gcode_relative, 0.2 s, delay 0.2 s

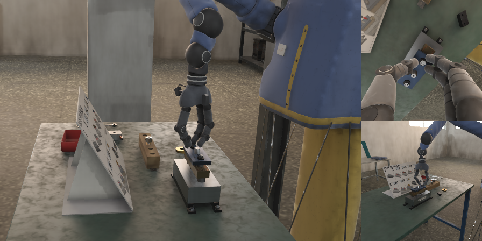R 621 187 156, 0 1 -100, -94 -33 0, 16, tips 0 -20 177, 15 18 178, -15 18 178. Base. Camera 1184 1356 604, -39 -88 -29, -92 39 5

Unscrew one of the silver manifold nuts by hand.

G91 G1 X-0.7 Y-1.2 Z-0.1 A0.1 B0.2 C-22.0 S16.1
